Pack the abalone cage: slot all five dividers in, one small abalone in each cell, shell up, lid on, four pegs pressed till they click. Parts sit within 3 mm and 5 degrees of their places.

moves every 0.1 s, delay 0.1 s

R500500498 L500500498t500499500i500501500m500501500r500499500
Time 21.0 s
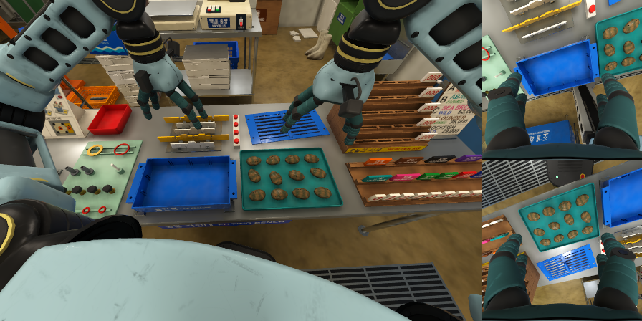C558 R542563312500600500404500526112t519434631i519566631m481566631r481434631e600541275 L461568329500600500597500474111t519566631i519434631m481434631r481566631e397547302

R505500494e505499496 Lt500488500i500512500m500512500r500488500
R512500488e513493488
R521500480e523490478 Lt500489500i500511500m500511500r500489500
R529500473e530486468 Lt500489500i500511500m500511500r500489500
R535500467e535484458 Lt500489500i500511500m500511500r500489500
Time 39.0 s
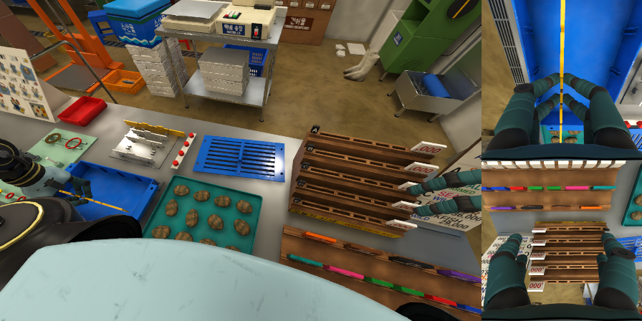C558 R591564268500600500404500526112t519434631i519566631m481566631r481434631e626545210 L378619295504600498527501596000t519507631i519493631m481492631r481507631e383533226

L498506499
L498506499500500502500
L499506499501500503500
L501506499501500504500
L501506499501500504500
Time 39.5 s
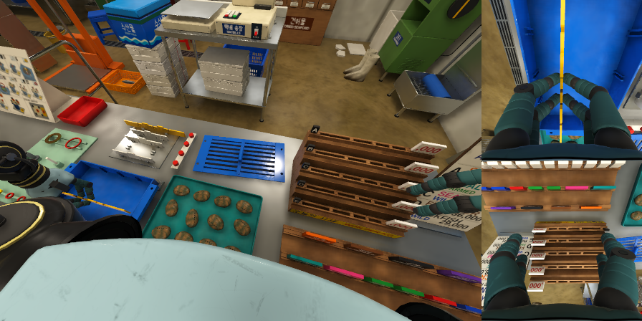C558 R591564268500600500404500526112t519434631i519566631m481566631r481434631e626545210 L378622295502600498526502597000t519507631i519493631m481492631r481507631e383533227

L501506498
L501507498
L501507499
L501507499e497506505
L501507499
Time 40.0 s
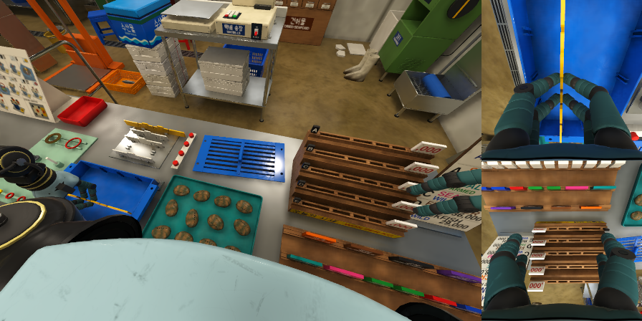C558 R591564268500600500404500526112t519434631i519566631m481566631r481434631e626545210 L378625295500600498526502597000t519507631i519493631m481492631r481507631e382533228

L501508499
L501508498
L501508498
L501508498
L501507498
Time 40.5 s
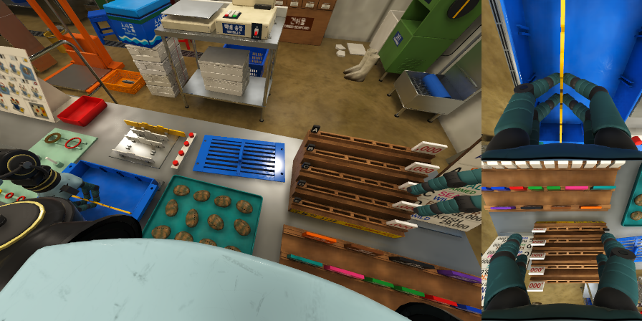C558 R591564268500600500404500526112t519434631i519566631m481566631r481434631e626545210 L378628295500600498526502597000t519507631i519493631m481493631r481507630e382534229

L501508499
L501508499
L501508498
L501507498
L501507498
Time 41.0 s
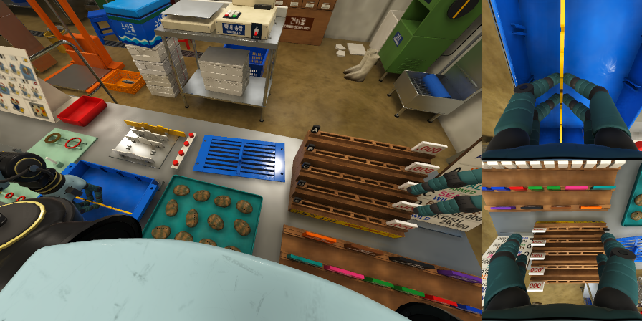C558 R591564268500600500404500526112t519434631i519566631m481566631r481434631e626545210 L378631295500600498526502597000t519507631i519493631m481493631r481507630e381535231

L501507498
L501508498
hold
hold
hold
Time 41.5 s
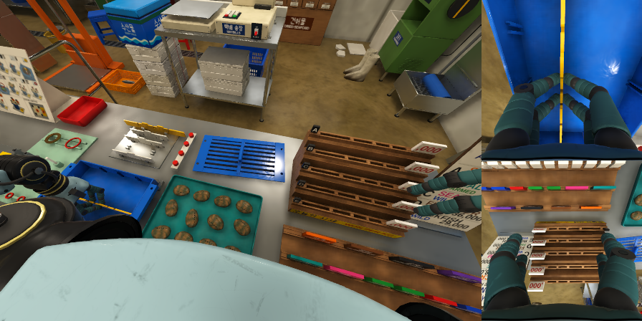C558 R591564268500600500404500526112t519434631i519566631m481566631r481434631e626545210 L378633295499600498526502597000t519507631i519493631m481493631r481507631e380535232

L500500499i500518490m500518490r500483492
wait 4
L500500499
hold
hold
hold
Lt500493497i500512494m500511494r500489495
Lt500499499i500502499m500502499r500498499
Lt500502500i500498500m500498500r500502500
Lt500504500i500496500m500497500r500504500
Lt500505500i500495500m500495500r500505500
Lt500505500m500495500r500505500
Lt500503500m500497500
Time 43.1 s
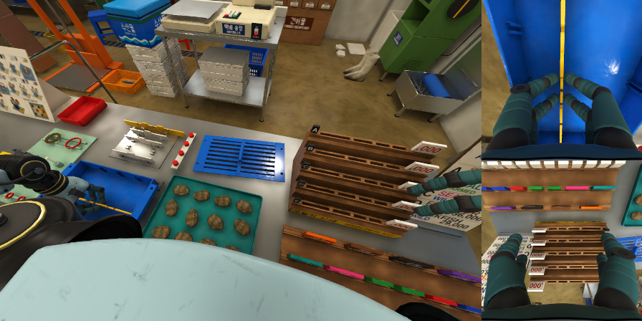C558 R591564268500600500404500526112t519434631i519566631m481566631r481434631e626545210 L378633295499600498526502597009t519513631i519487631m481487631r481512631e380535232

hold
L500498499
L500492499
L501481499
L501468500
L503461508t500501500i500499500m500499500r500501500
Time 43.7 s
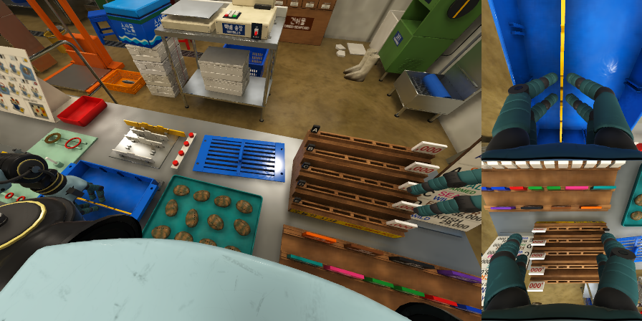C558 R591564268500600500404500526112t519434631i519566631m481566631r481434631e626545210 L378629295499600498526502597012t519514631i519486631m481486631r481514631e382534230

L507466525e495503511
L511476543i500499500
L515488557
L517495564
L518499567501500500500
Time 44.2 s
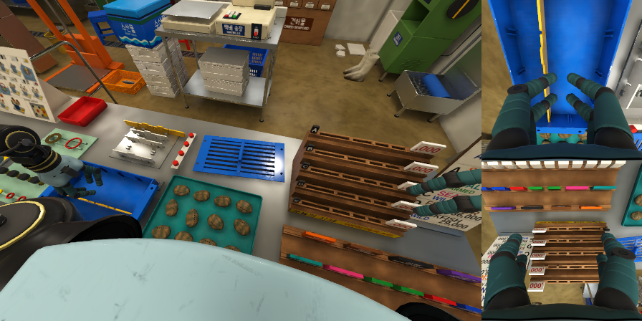C558 R591564268500600500404500526112t519434631i519566631m481566631r481434631e626545210 L381619307499600498526502597013t519515631i519485631m481485631r481515631e379535236

L518500567
L519501566502500500500
L519501566
L519502567
L518502567
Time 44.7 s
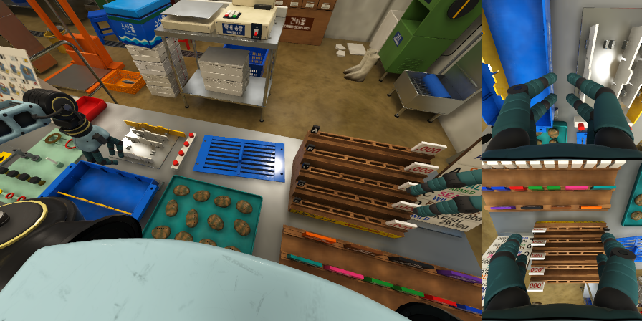C558 R591564268500600500404500526112t519434631i519566631m481566631r481434631e626545209 L389619334500600498526502597014t519515631i519485631m481485631r481515631e377544261

L518501567
L519501566502501500500
L519501566
L518501563e541518562
L516501558
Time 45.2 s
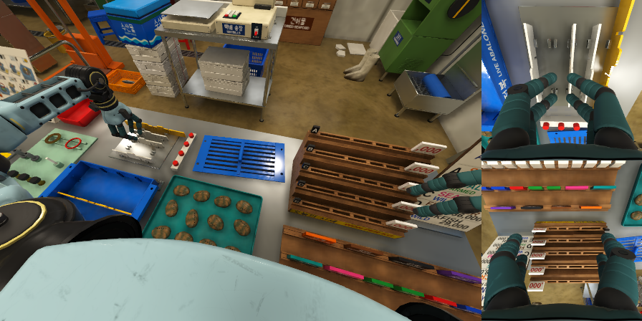C558 R591564268500600500404500526112t519434631i519566631m481566631r481434631e626545209 L397619365501600498527501596014t519515631i519485631m481485631r481515631e389556292

L513500549
L510499537
L507499525
hold
L501500505
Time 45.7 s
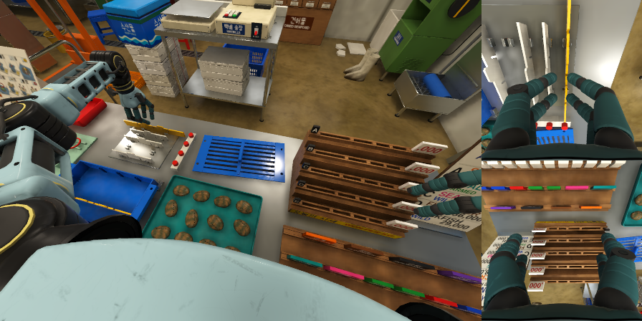C558 R591564268500600500404500526112t519434631i519566631m481566631r481434631e626545209 L402619382501600498527501596014t519515631i519485631m481485631r481515631e401558305

hold
hold
hold
L499509498
L498518498
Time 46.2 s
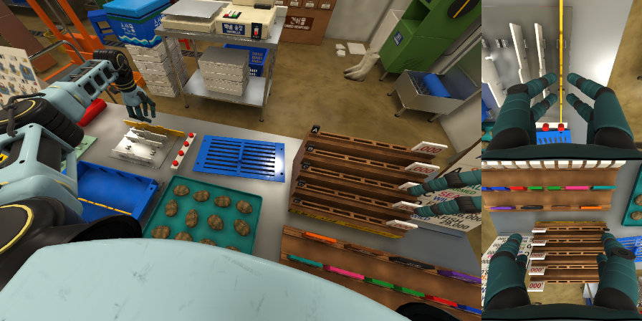C558 R591564268500600500404500526112t519434631i519566631m481566631r481434631e626545209 L402620384500600500527500596014t519515631i519485631m481485631r481515631e403558306

L498526498
L498529499501500500500
L499528498
L500524498
L500516497
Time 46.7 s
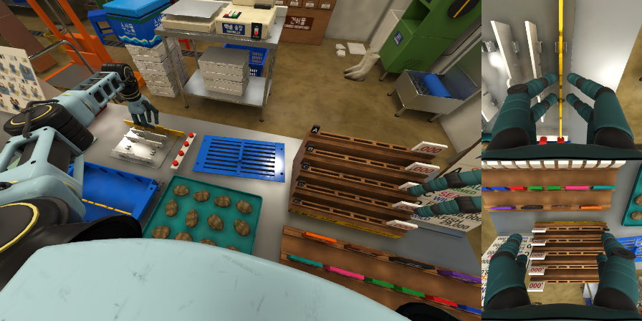C558 R591564268500600500404500526112t519434631i519566631m481566631r481434631e626545209 L401631384500600500527500596014t519515631i519485631m481485631r481515631e406562307

hold
hold
hold
hold
Lt500495500i500505500m500505500r500495500
hold
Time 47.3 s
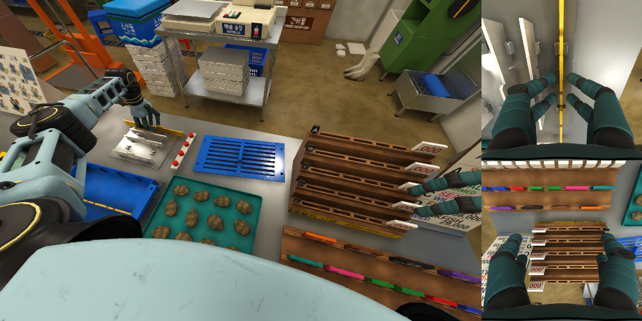C558 R591564268500600500404500526112t519434631i519566631m481566631r481434631e626545209 L401633384500600500527500596013t519515631i519485631m481485631r481515631e406563307

Li500505500m500505500r500495500
Lt500495500i500506500m500505500r500495500
Lt500495500i500506500m500505500r500495500
Lt500495500m500505500r500495500
L501494498t500498498i500506497m500505497r500495497
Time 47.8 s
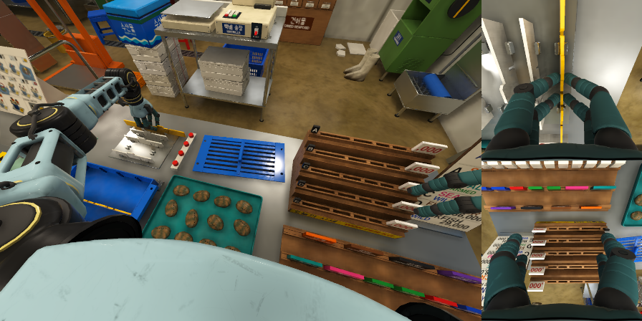C558 R591564268500600500404500526112t519434631i519566631m481566631r481434631e626545209 L401633384500600500527500596001t519508632i519491632m481491632r481509632e406563307

L501486498t500493496i500513493m500512494r500488494
L500473497t500489493i500520488m500519489r500482489
L499459494t500488494r500481490
L496457481i500518490
L490468460t500489495r500482491
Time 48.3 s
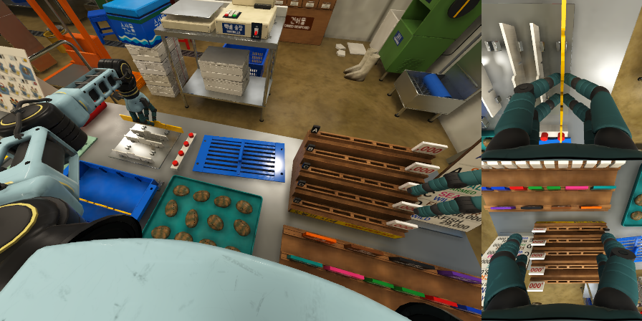C558 R591564268500600500404500526112t519434631i519566631m481566631r481434631e626545209 L401622382500600501527500596000t519508630i519493631m481493631r481507631e401559304

L485482441499500499500
L483493429499500498500
L482498425
L482501424
L482501424498500498500
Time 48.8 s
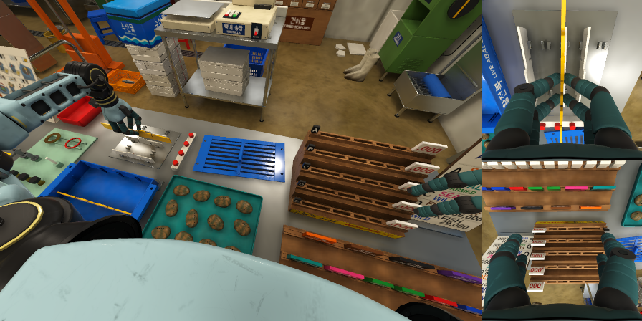C558 R591564268500600500404500526112t519434631i519566631m481566631r481434631e626545209 L394618357500600501527499596000t519508630i519493631m481493631r481507631e382552280

L482501424498500497500
L482501425e488476437
L482502425
L484502428
L485502433498500498500
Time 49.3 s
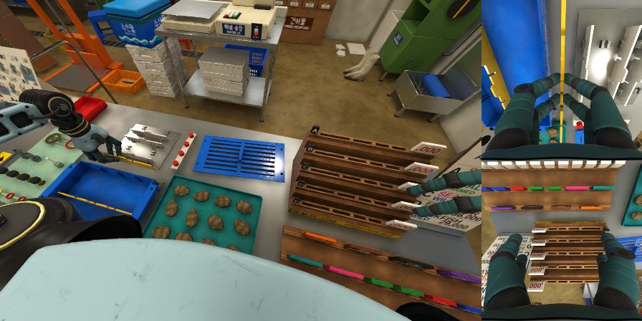C558 R591564268500600500404500526112t519434631i519566631m481566631r481434631e626545209 L387618330502600501527499596000t519508630i519493631m481493631r481507631e376543258

L487501444498500498500
L490501457
L493501471
L496501484
hold
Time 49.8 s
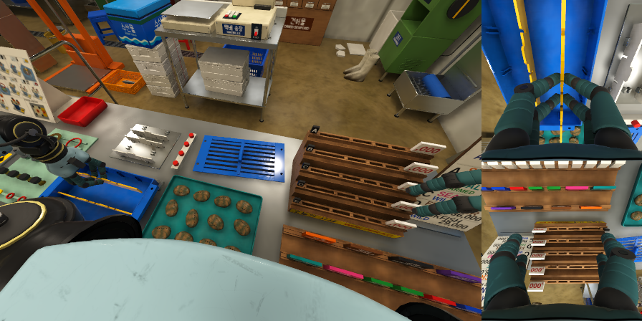C558 R591565268500600500404500526112t519434631i519566631m481566631r481434631e626545210 L382619311504600499527500596000t519508630i519493631m481493631r481507631e378536240

hold
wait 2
L500501499500499499500
L499503499
L498505499
L497506499
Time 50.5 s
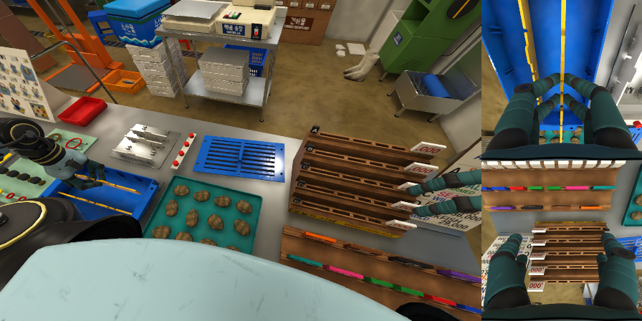C558 R591565268500600500404500526112t519434631i519566631m481566631r481434631e626545210 L382620310505600499526500597000t519508630i519493631m481493631r481507631e378536239

L496506499
L496506500
L497505500501500502500
L499505499501500503500
L501505498501500504500
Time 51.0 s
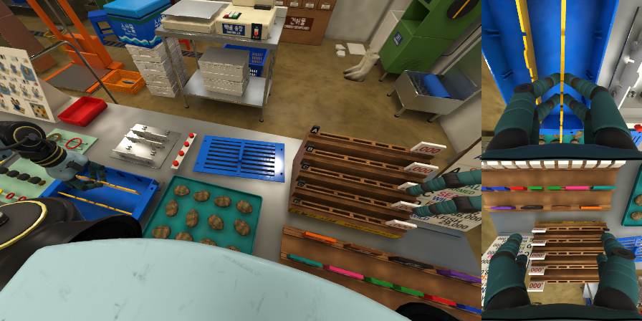C558 R591565268500600500404500526112t519434631i519566631m481566631r481434631e626545209 L380622310504600499526500597000t519508630i519493631m481493631r481507631e378536240

L501506498501500503500
L501507499
L501507499501500501500
L501507499
L501507499
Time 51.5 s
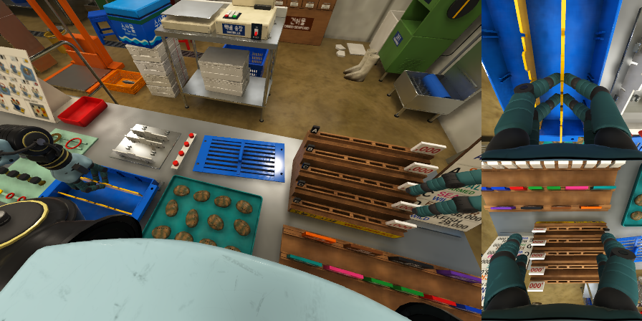C558 R591565268500600500404500526112t519434631i519566631m481566631r481434631e626545209 L381625310501600500526500597000t519508630i519493631m481493631r481507631e378536240

L501507498e499505505
L500508499e498507505
L500508499e498507506
L500508499
L500508498
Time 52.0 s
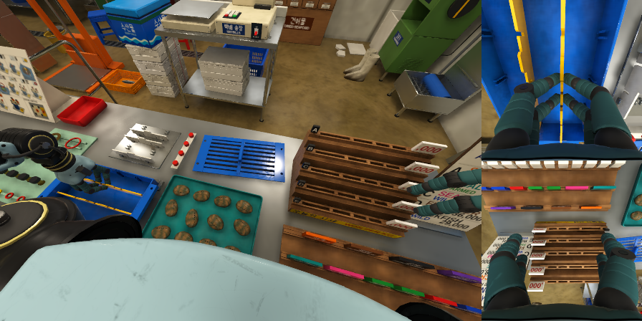C558 R591564268500600500404500526112t519434631i519566631m481566631r481434631e626545210 L381627310500600500526500597000t519508630i519493631m481493631r481508631e378537241

L500507498
L500507498
L500507498
L500508498
L500508498
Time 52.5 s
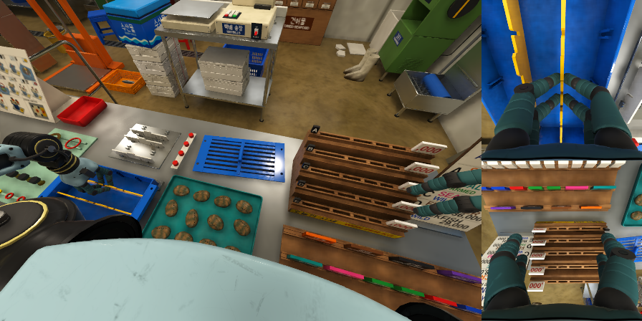C558 R591564268500600500404500526112t519434631i519566631m481566631r481434631e626545209 L381630310500600500526499597000t519508630i519493631m481493631r481508631e378537242

L500508498
L500508498
L500507498
hold
hold
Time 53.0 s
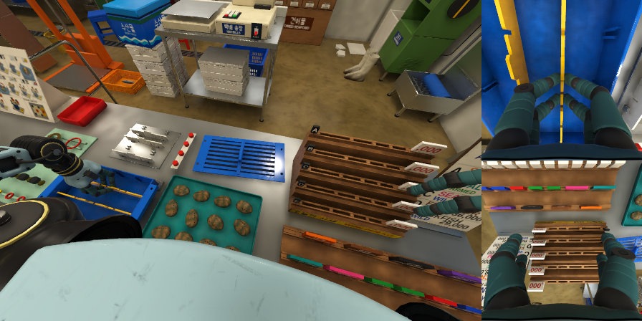C558 R591564268500600500404500526112t519434631i519566631m481566631r481434631e626545209 L381633310500600500526499597000t519508630i519493631m481493631r481508631e377538244

hold
L500500499
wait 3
Lt500492497i500515493m500514493r500485493
Lt500497499i500506498m500506498r500494498
Lt500501500i500499500m500499500r500501500
Lt500503500i500497500m500497500r500503500
Lt500504500i500496500m500496500r500504500
hold
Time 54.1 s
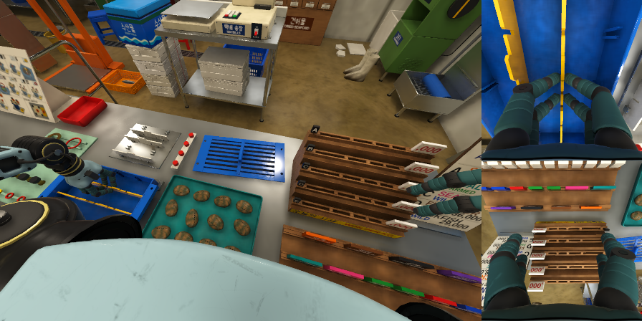C558 R591564268500600500404500526112t519434631i519566631m481566631r481434631e626545210 L381634310500600500526500597004t519511631i519490631m481490631r481511631e377538244

Lt500501500i500496500m500497500r500503500
Lt500501500
L500499499m500498500
L500493498t500501500
L499484498
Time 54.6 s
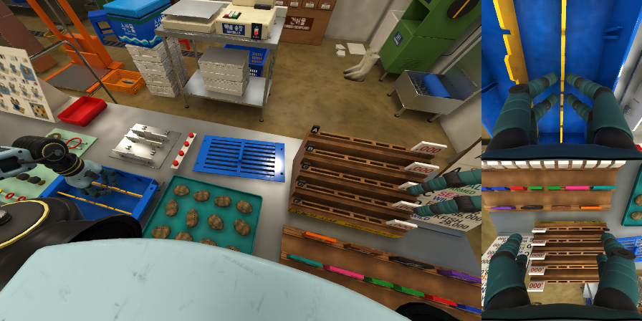C558 R591564268500600500404500526112t519434631i519566631m481566631r481434631e626545210 L381633310500600500526500597010t519513631i519487631m481487631r481513631e377538244

L500470500m500499500
L501459504t500502500i500498500m500498500r500502500
L506462521
L511473541i500499500r500501500e494512533
L515487558e492522553
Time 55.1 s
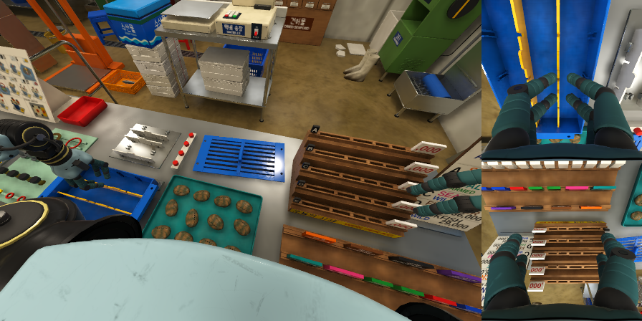C558 R591564268500600500404500526112t519434631i519566631m481566631r481434631e626545210 L382620316500600501526499597014t519515631i519485631m481485631r481515631e377537244

L517496566e494528561
L517500563
L516501557
L513501544
L510501533
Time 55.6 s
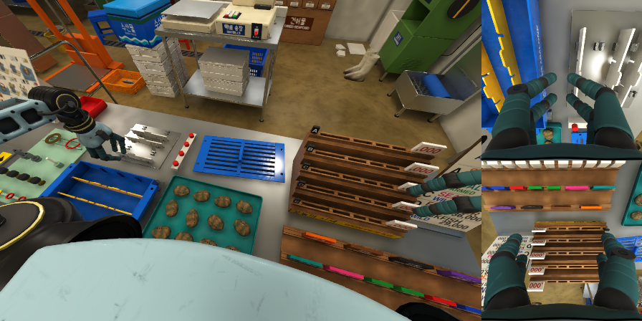C558 R591565268500600500404500526112t519434631i519566631m481566631r481434631e626545209 L389619340501600499526500597014t519515631i519485631m481485631r481515631e377546266

L506501519
L503501509
hold
hold
hold
L500509499
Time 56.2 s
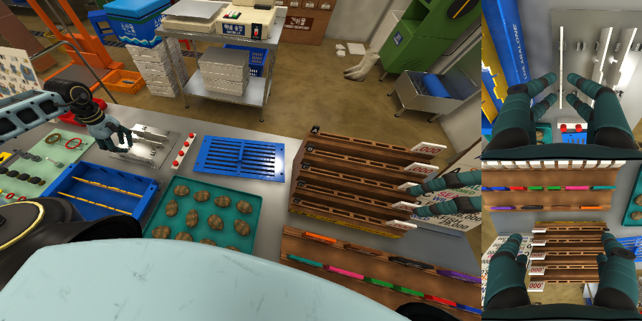C558 R591564268500600500404500526112t519434631i519566631m481566631r481434631e626545209 L391620345500600500526500597014t519515631i519485631m481485631r481515631e378548270

L501518499500501500500
L502526499
L502530498
L502528498
L501524498
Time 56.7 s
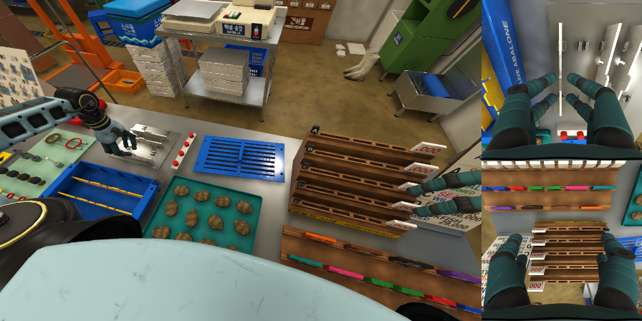C558 R591564268500600500404500526112t519434631i519566631m481566631r481434631e626545209 L391628345500600500527500596014t519515631i519485631m481485631r481515631e379550273

L501515499
L500508499t500496500i500505500m500505500r500495500
hold
Lt500496500i500505500m500505500r500495500
Lt500496500i500506500m500505500r500495500
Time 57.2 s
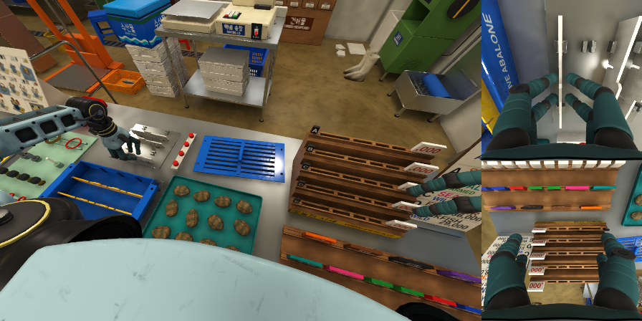C558 R591564268500600500404500526112t519434631i519566631m481566631r481434631e626545209 L391633345500600500527500596007t519512631i519489631m481488631r481511631e379551274

Lt500496500i500505500m500505500r500495500
Lt500496500i500506500m500505500r500495500
L500499499t500499500i500503499m500502499r500497499
L500492499t500496498i500510495m500509496r500490495
L500482499t500491495i500517491m500516492r500483491
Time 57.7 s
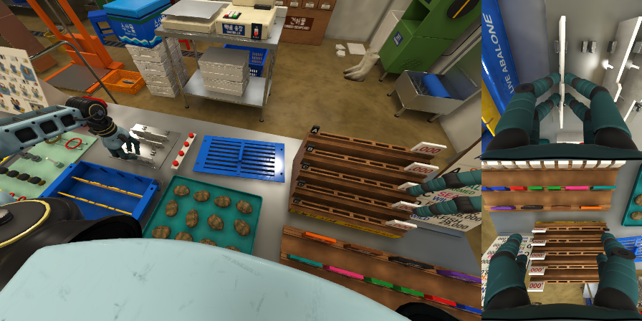C558 R591565268500600500404500526112t519434631i519566631m481566631r481434631e626545209 L391633345500600500527500596001t519509631i519492632m481491632r481509632e379550274

L499467497t500488494i500520489m500519490r500480489
L498458495500502500500
L492463488499512500500m500519490
L486474480498523500500
L479487473498532499500
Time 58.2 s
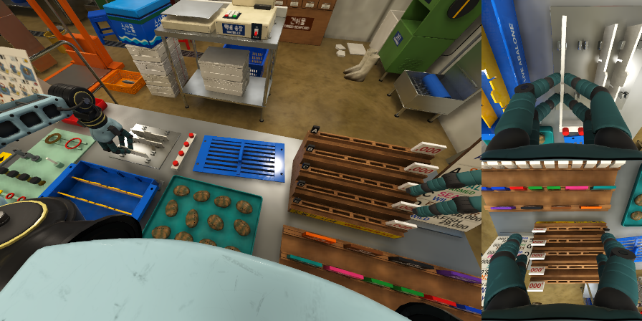C558 R591565268500600500404500526112t519434631i519566631m481566631r481434631e626545209 L390620343500600500533500594000t519508630i519493631m481492631r481507631e377547268

L476495469498537499500
L474499466498539499500e497494476
L474501466498539499500e498495476
L474501466498539499500e499494478
L474502466498539499500
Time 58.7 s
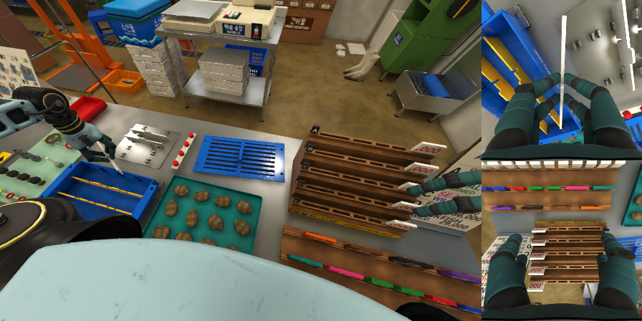C558 R591564268500600500404500526112t519434631i519566631m481566631r481434631e626545210 L380618331501600497576501565000t519508630i519493631m481493631r481507631e376543256

L474502465497539499500
L475501465497539499500
L474501466498539499500
L475501467498539499500
L476501469498536499500e503496481
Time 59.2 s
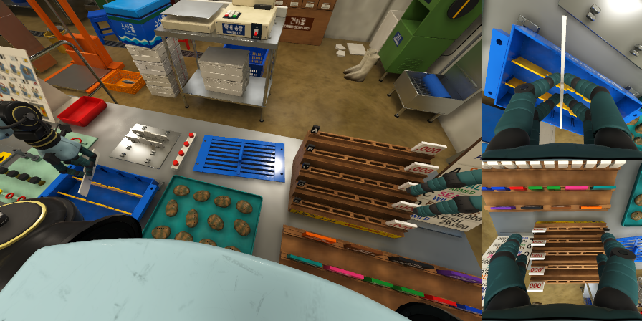C558 R591564268500600500404500526112t519434631i519566631m481566631r481434631e626545210 L369619317500600494599501515000t519508630i519493631m481492631r481507631e377538247

L479501472498532499500
L484501478499525499500
L489500484499518500500
L493500490499511500500
hold
